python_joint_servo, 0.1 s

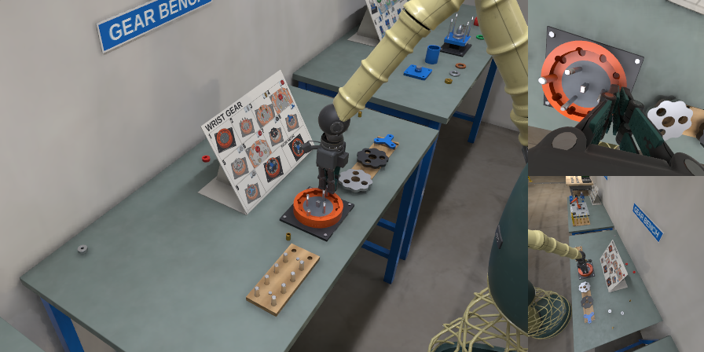R joints 150 5 8 118 -15 -34 38, 643 -189 72, 0 0 -100, -36 -93 0, 3. Torso joints 555. Base. Camera 569 972 1019, 18 -76 -62, -98 -22 -1
arm.servo_j([2.624, 0.091, 0.133, 2.067, -0.269, -0.586, 0.666])
arm.gripper.move(0.003)
torso.move(0.555)
base.move(0.000, 0.000, 0.000)

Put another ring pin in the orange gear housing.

arm.servo_j([2.615, 0.089, 0.132, 2.067, -0.269, -0.576, 0.666])
arm.gripper.move(0.000)
